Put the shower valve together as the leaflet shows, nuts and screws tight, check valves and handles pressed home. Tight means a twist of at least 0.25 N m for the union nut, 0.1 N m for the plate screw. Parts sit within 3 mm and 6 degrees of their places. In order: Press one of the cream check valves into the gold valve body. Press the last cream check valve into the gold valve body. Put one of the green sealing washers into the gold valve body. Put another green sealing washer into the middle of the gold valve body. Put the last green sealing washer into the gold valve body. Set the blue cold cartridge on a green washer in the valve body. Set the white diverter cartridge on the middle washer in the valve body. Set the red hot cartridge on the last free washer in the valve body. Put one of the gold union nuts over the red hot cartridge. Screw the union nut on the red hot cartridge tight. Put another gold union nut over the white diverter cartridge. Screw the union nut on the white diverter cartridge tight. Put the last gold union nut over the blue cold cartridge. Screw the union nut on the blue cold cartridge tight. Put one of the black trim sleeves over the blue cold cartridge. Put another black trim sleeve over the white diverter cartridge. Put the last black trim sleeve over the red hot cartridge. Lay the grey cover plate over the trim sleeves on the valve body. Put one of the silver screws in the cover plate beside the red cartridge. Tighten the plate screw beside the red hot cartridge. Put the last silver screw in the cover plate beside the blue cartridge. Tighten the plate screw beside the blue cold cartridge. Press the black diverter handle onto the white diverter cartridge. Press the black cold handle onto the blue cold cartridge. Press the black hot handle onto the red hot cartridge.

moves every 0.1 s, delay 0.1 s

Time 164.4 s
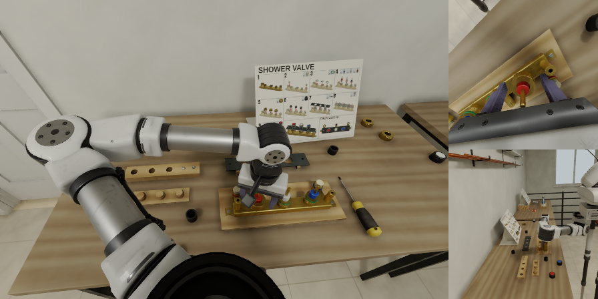C547 R525624316500600500403500524070e435559307 E494547

R500500500500467500500
R500500500500467500500
R500500500500467500500
R500500500500467500500
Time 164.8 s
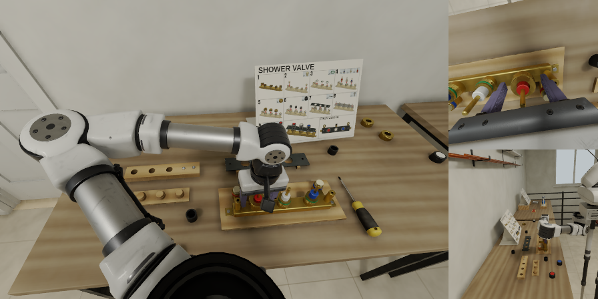C547 R525624316500600500402500478070e436556306 E494547

R500500500500466500500
R500500500500466500500
R501500500500467499500
R500500500500467499500
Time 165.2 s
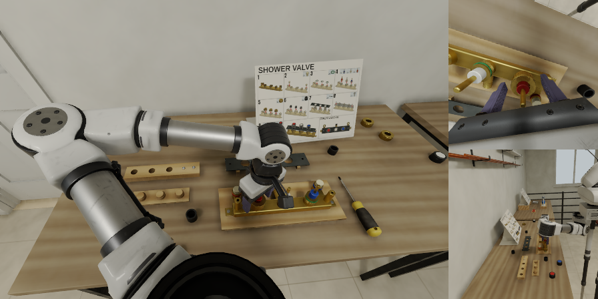C547 R525624316500600500423499436070e436552306 E494547

R500500499500467500500
R500500499500467500500
R500500500500467500500
R500500501500467500500
